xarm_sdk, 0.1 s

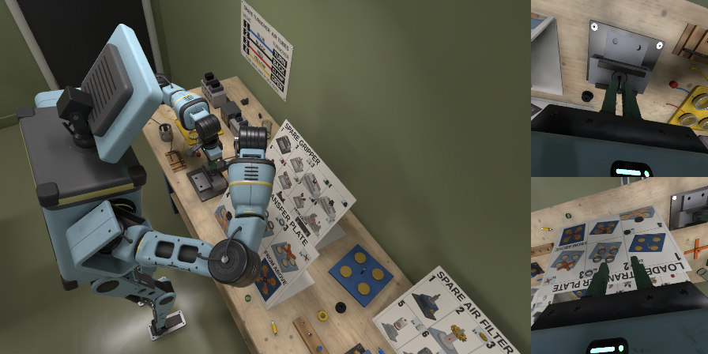R 407 -261 318, 1 0 -100, 0 100 0, 40. L 410 45 102, 1 0 -100, 0 100 0, 11. Base. Camera 77 -789 1170, 36 50 -79, 86 -51 6
right.set_servo_cartesian([406.9, -261.1, 318.2, -180.0, 0.8, -180.0])
right.set_gripper_position(306)
left.set_servo_cartesian([410.3, 44.7, 102.2, 179.9, 0.6, -179.8])
left.set_gripper_position(86)
base.move(0.0, 0.0, 0.0)

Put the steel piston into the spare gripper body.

right.set_servo_cartesian([406.9, -260.9, 318.2, -180.0, 0.8, -179.9])
left.set_servo_cartesian([410.3, 44.8, 98.1, 179.9, 0.6, -179.7])
left.set_gripper_position(57)
base.move(0.0, -0.1, 0.0)
